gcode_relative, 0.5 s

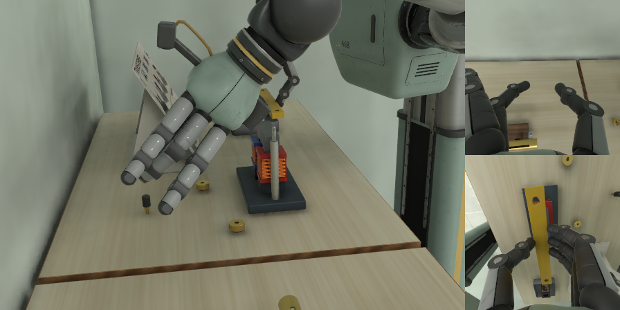R 406 93 216, 2 -2 -100, 96 -28 3, 19, tips 0 -20 144, 23 15 146, 0 16 146, -23 17 146. L 754 543 295, 67 -26 -70, -36 -93 1, 41, tips 0 30 144, 23 -101 130, 0 -29 146, -23 -102 130. Base. Camera 880 1139 517, -33 -88 -34, -93 36 -5

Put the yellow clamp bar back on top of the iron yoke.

T1 G91 G1 X5.1 Y-0.2 Z-4.0 A0.1 B-0.1 C-0.6 S3.6
T2 G91 G1 X-0.3 Y-0.2 Z0.4 A0.0 B0.0 C0.0 S42.1
